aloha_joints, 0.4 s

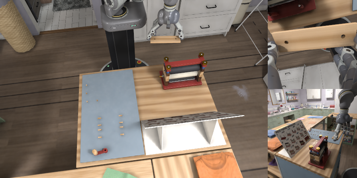R joints -49 1 -7 124 -18 64 132, 352 258 244, 1 -1 -100, -29 -96 1, 132, tips 0 -91 176, 30 95 175, 0 65 182, -30 67 182. Torso joints 805. Base. Camera 1213 -7 1055, -54 4 -84, 13 99 -4
[-0.858, 0.022, -0.128, 2.170, -0.315, 1.118, 2.296, 0.87, 0.000, -0.091, 0.176, 0.030, 0.095, 0.175, 0.000, 0.065, 0.182, -0.030, 0.067, 0.182, 0.805, 0.000, 0.000, 0.000]

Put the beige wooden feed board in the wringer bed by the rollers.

[-0.858, 0.154, -0.103, 1.925, -0.334, 1.249, 2.188, 0.78, 0.000, -0.073, 0.182, 0.030, 0.058, 0.185, 0.000, 0.065, 0.182, -0.030, 0.068, 0.182, 0.805, 0.000, 0.000, 0.000]
